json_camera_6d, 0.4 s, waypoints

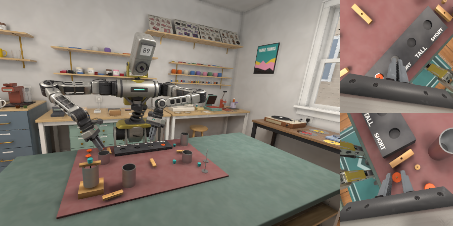R -381 191 868, 44 86 26, 13 23 -96, 24. L -110 145 921, -26 96 -7, -80 -18 58, 3. Base. Camera 1269, 6 -97 -22
{"right": {"position": [-0.381, 0.191, 0.868], "rotation": [0.886, -0.463, 0.014, 0.134, 0.228, -0.964], "gripper": 0.024}, "left": {"position": [-0.110, 0.145, 0.921], "rotation": [-0.546, -0.203, -0.813, -0.796, -0.176, 0.579], "gripper": 0.003}, "base": [0.000, 0.000, 0.000]}

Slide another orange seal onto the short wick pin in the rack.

{"right": {"position": [-0.381, 0.188, 0.867], "rotation": [0.886, -0.463, 0.014, 0.134, 0.227, -0.964], "gripper": 0.020}, "left": {"position": [-0.110, 0.143, 0.921], "rotation": [-0.546, -0.204, -0.813, -0.796, -0.177, 0.579], "gripper": 0.022}, "base": [0.000, 0.000, 0.000]}
